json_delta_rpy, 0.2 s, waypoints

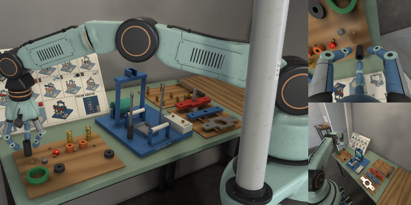R 485 486 57, 0 0 -100, 77 64 0, 42, tips 0 -29 147, 25 15 147, -25 14 147. Base. Camera -325 650 571, 71 -56 -43, -60 -80 7

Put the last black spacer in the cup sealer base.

{"arm": {"position": {"x": -0.4, "y": 0.2, "z": -0.3}, "grip": 0.28, "thumb": {"thumb_x": 0.0, "thumb_y": 2.6, "thumb_z": 0.0}, "index": {"index_x": -2.1, "index_y": -1.0, "index_z": 0.0}, "middle": {"middle_x": 1.9, "middle_y": -1.0, "middle_z": 0.0}}, "base": {"forward": -0.2, "left": 0.0, "turn_left": 0.0}}
